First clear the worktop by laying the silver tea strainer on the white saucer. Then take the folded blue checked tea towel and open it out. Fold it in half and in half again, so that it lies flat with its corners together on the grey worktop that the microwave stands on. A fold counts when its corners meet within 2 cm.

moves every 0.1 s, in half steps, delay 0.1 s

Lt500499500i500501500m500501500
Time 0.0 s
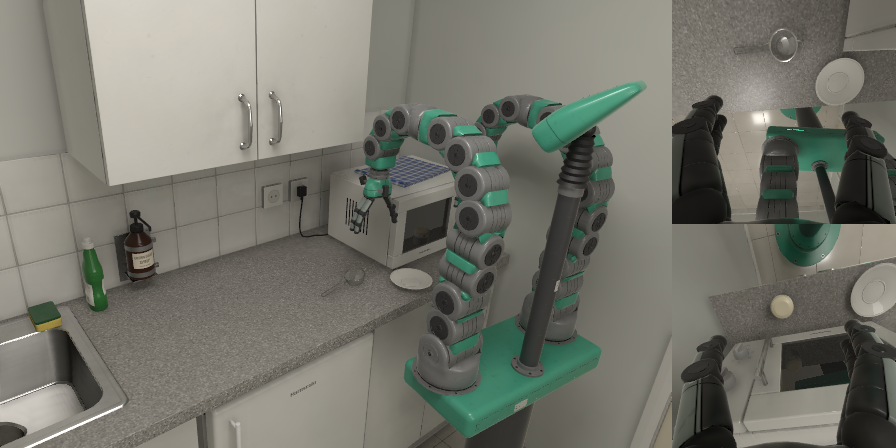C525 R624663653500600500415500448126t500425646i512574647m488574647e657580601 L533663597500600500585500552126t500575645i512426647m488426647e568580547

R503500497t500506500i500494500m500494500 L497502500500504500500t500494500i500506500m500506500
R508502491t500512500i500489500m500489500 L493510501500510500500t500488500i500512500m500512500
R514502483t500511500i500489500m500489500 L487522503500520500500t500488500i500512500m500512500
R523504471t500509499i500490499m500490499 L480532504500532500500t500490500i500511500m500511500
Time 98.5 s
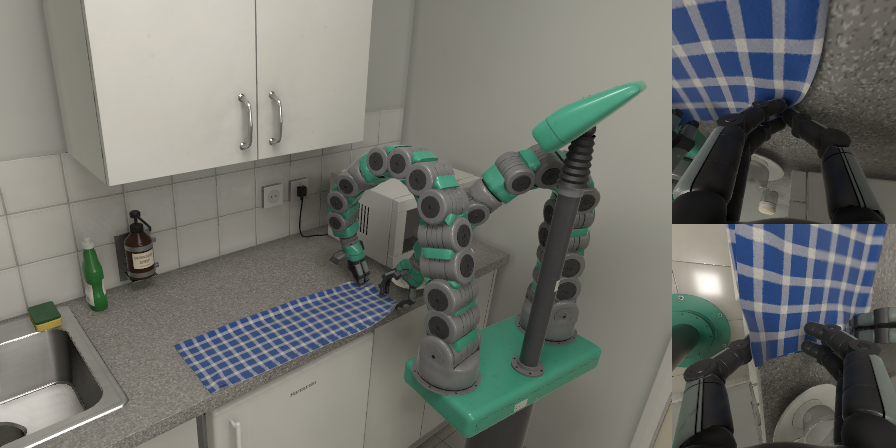C525 R549719581458589518440458568044t500466645i512529647m488526646e617608559 L526721610529596501451514586000t500506646i512494647m488496647e535608578

R503504495t500505500i500495500m500496500
R503504495t500504500i500495500m500496500
R505502496t500505500i500495500m500496500
R505502496t500504500i500495500m500496500
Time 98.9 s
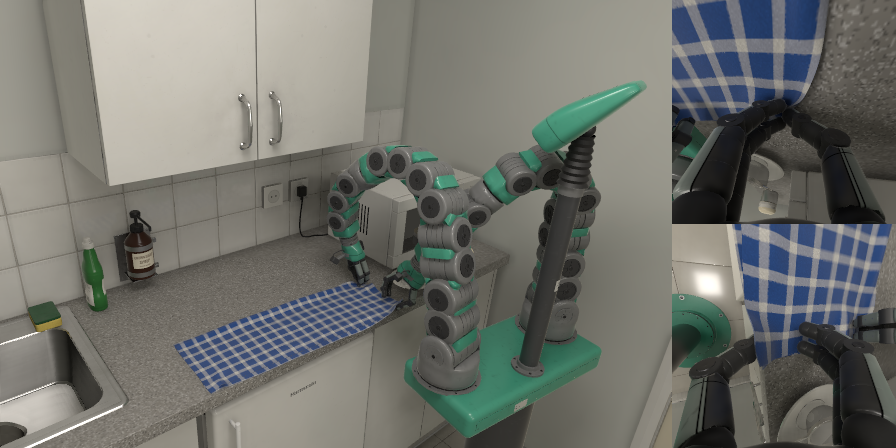C525 R549719580458589518440458568034t500471645i512523647m488522646e617608558 L526721610529596501451514586000t500506646i512494647m488496647e535608578

R505502496t500504500i500495500m500496500
R505504496t500504500i500495500m500496500
R505504496t500504500i500495500m500496500
R503502495t500504500i500495500m500496500
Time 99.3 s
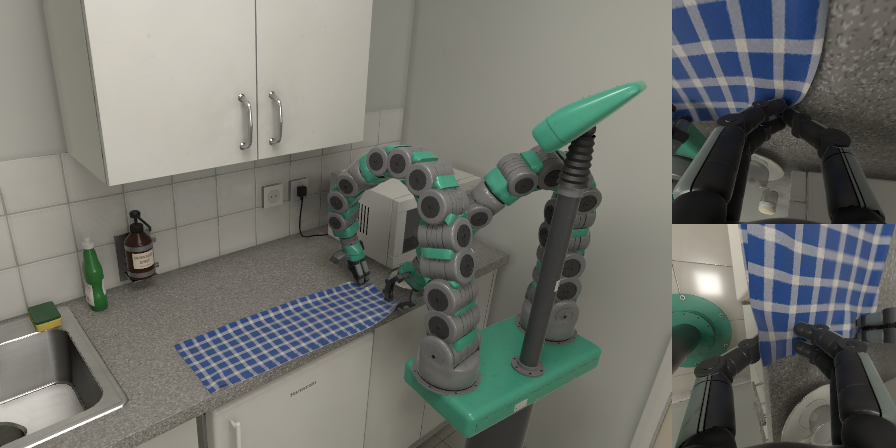C525 R550720579458589518440458568023t500477645i512517647m488517646e618608557 L526721610529596501451514586000t500506646i512494647m488496647e535608578

R503502495t500504500i500495500m500496500
R505504496t500504500i500495500m500496500
R505504496t500504500i500495500m500496500
R503502495t500504500i500495500m500496500
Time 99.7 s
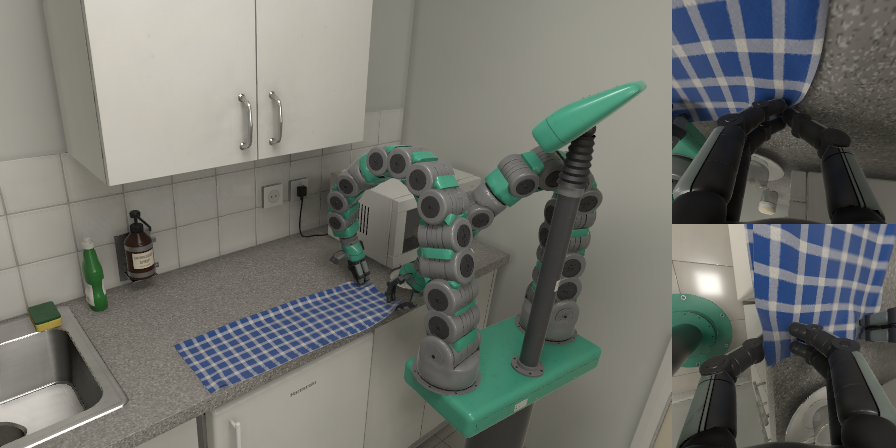C525 R551720578458589518440458568013t500481645i512511647m488512646e618608556 L526721610529596501451514586000t500506646i512494647m488496647e535608578

R503502495t500504500i500495500m500496500
R505502496t500504500i500495500m500496500
R503502497t500504500i500495500m500496500
Rt500504500i500495500m500496500
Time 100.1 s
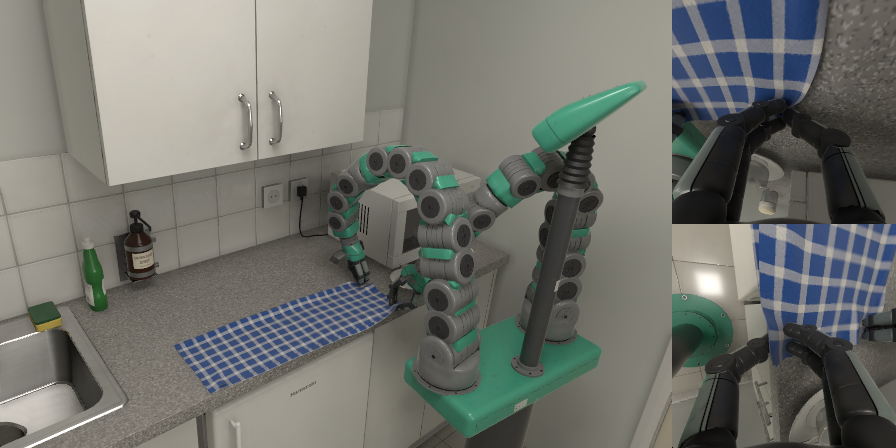C525 R552721578458589518440458568005t500485645i512507647m488508646e618609556 L526721610529596501451514586000t500506646i512494647m488496647e535608578

Rt500504500i500494500m500495500
Rt500505500m500495500
Rt500506500m500494500
Rt500505498i500495498m500496498
Rt500512495i500489495m500490496
Rt500519491i500485492m500485493
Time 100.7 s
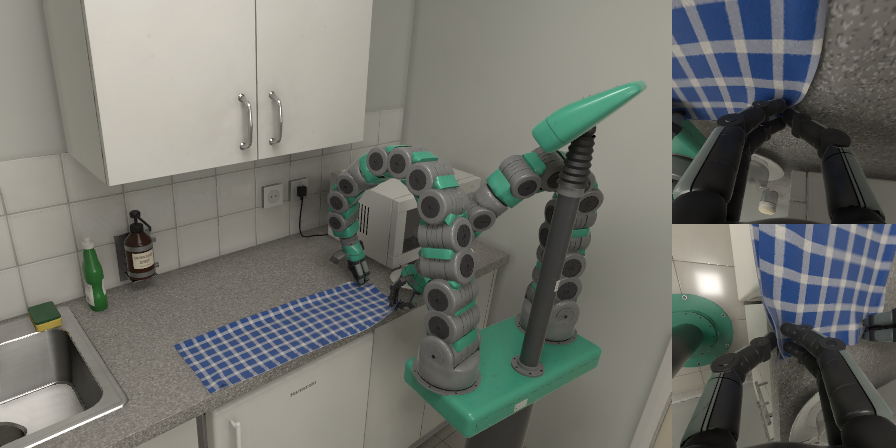C525 R552721577458589518440458568001t500487647i512504648m488506648e619609555 L526721610529596501451514586000t500506646i512494647m488496647e535608578

Rt500520491i500484492m500484493
Ri500484492
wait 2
R500500500 L500500497
hold
R500498500 L502500499t500483491i500512495m500513494
L502498499t500488494i500508496m500509496
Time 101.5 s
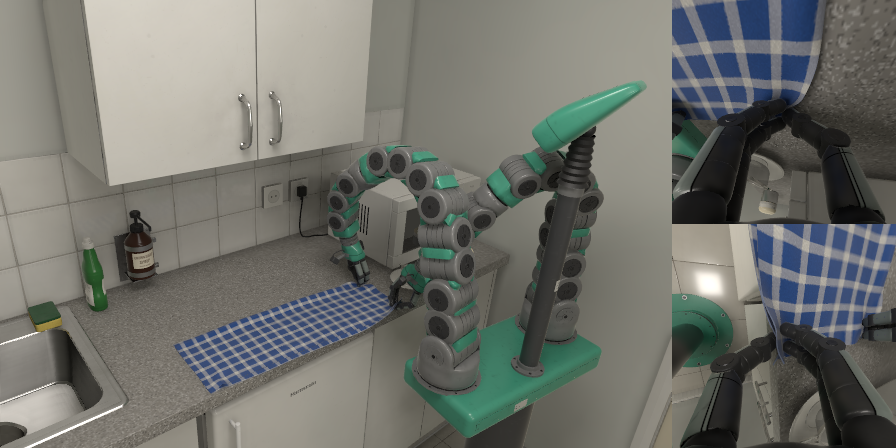C525 R552720577458589518440458568000t500487647i512503648m488505648e619609555 L526721610529596501451514586000t500506646i512494647m488496647e535608577

R500498500 Lt500490496i500506498m500507497
R500494500500498500500 L500494500501502502500
R500490503499496498500 L498490501503502503500
R498484504499490496500 L497484503506504508500
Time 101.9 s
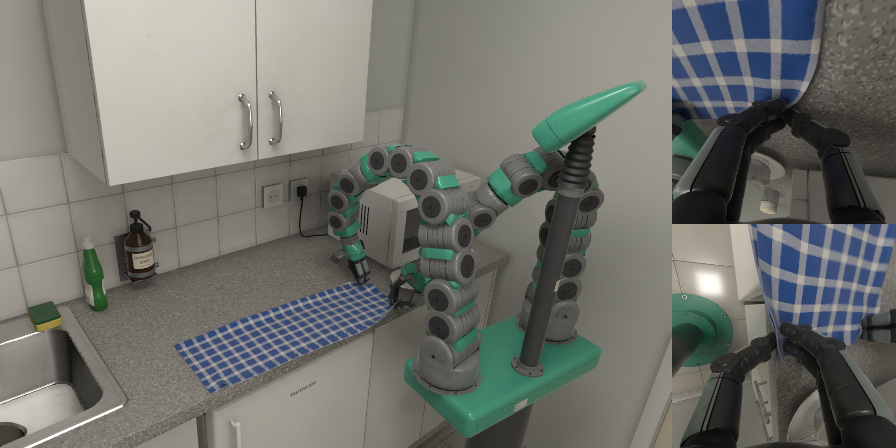C525 R552719577458589518439458568000t500487647i512503648m488505648e619608556 L526720610529596502452513587000t500506646i512494647m488495647e536607577

R495476507499486493500m500485492 L498476504509506514500i500507497
R492472506498484491500 L498470504510508515500
R492470506498484491500 L497470505510508515500
R495476507499486493500 L495474507509508514500
